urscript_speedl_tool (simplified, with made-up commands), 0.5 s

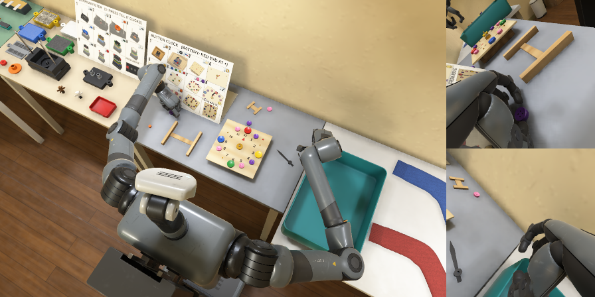R 322 1138 568, 0 100 0, 26 0 97, 18, tips 17 23 107, 26 70 109, 6 43 75, -13 40 67. L -289 1281 839, 1 100 0, -82 1 58, 18, tips 18 -23 107, 26 -70 109, 6 -44 75, -13 -40 66. Base. Camera 1283, -3 89 45, 100 4 0

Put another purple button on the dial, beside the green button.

right: speedl(in_tool([0.000, 0.000, 0.000, 0.00, 0.00, 0.00]), a=5)
right: rq_move(208)
right: set_thumb([0.000, 0.000, 0.000])
right: set_index([0.000, 0.000, 0.000])
right: set_middle([0.000, 0.000, 0.000])
right: set_ring([0.000, 0.000, 0.000])
left: speedl(in_tool([0.000, 0.000, 0.009, 0.00, 0.00, 0.00]), a=5)
left: rq_move(222)
left: set_thumb([0.000, -0.011, 0.002])
left: set_index([0.000, 0.007, 0.000])
left: set_middle([0.000, 0.000, 0.000])
left: set_ring([0.000, 0.000, 0.000])
set_base([0.000, 0.000, 0.000])
